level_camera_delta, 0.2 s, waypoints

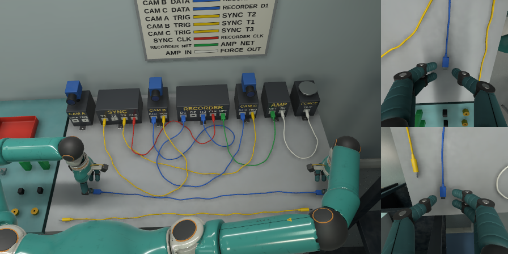R 420 1070 512, 0 100 0, -3 0 100, 29, tips 0 -24 146, 12 23 147, -12 22 146. L -376 1070 525, 0 100 0, -7 0 -100, 28, tips 0 23 146, 12 -22 146, -12 -22 146. Base. Camera 1913, -2 81 58, 100 3 0

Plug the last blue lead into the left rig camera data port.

R503519498500503500501t500500500i500500500m500500500 L502519498500499500499t500500500i500500500m500501500 B500500500
